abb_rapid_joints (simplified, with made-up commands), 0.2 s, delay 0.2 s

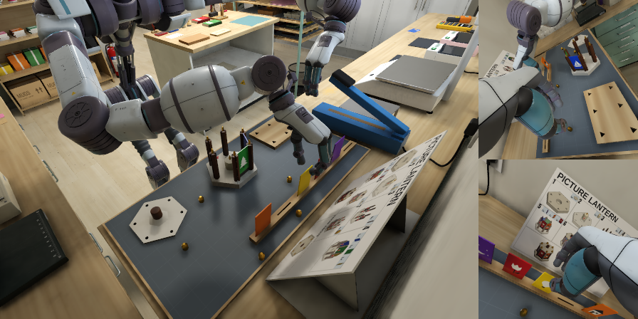R joints 96 19 -67 83 33 -79 57, 903 35 136, 7 0 -100, 100 0 7, 26, tips 21 35 153, 30 81 154, 6 81 155. L joints 121 61 -95 93 119 -61 -50, 739 288 204, 0 -1 -100, -27 96 0, 27, tips 22 -34 153, 30 -81 154, 6 -81 154. Torso joints 431. Base. Camera 1161 -437 610, -57 49 -66, 70 71 -7
T_ROB_R: MoveAbsJ [96.1,18.9,-67.2,82.8,32.9,-78.9,57.0], v10, fine, tool0;
T_ROB_R: g_MoveTo 26.2;
T_ROB_R: Set_thumb [21.3,34.6,153.1];
T_ROB_R: Set_index [29.9,81.4,154.5];
T_ROB_R: Set_middle [5.5,81.0,154.6];
T_ROB_L: MoveAbsJ [121.2,60.8,-95.2,93.5,119.1,-61.2,-49.7], v10, fine, tool0;
T_ROB_L: g_MoveTo 26.7;
T_ROB_L: Set_thumb [21.9,-34.1,152.7];
T_ROB_L: Set_index [30.0,-81.3,154.4];
T_ROB_L: Set_middle [5.7,-81.1,154.2];
Set_torso [430.7];
Set_base [0.0,0.0,0.0];

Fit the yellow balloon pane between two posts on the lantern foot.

T_ROB_R: MoveAbsJ [94.2,18.9,-68.0,82.2,30.9,-76.8,57.8], v40, fine, tool0;
T_ROB_R: g_MoveTo 25.6;
T_ROB_R: Set_thumb [21.2,35.1,153.4];
T_ROB_R: Set_index [29.9,81.1,154.6];
T_ROB_R: Set_middle [5.5,80.9,154.1];
T_ROB_L: MoveAbsJ [121.2,60.9,-95.2,93.6,119.1,-61.2,-49.7], v10, fine, tool0;
T_ROB_L: Set_thumb [21.9,-34.3,152.7];
T_ROB_L: Set_index [29.9,-81.6,154.4];
T_ROB_L: Set_middle [5.7,-80.8,154.1];
Set_base [-0.1,-0.1,0.0];
